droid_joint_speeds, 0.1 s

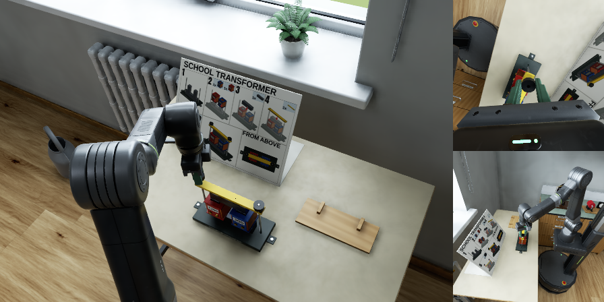R joints -37 29 87 -1 64 -87, 471 230 180, 0 -1 -100, 82 57 0, 28. Torso joints 405. Base. Camera 11 -308 1110, 47 43 -77, 58 -81 -10

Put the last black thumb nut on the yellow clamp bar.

[-0.01, -0.01, 0.04, -0.01, -0.07, -0.53, 0.99, 0.000, 0.000, 0.000, 0.00]
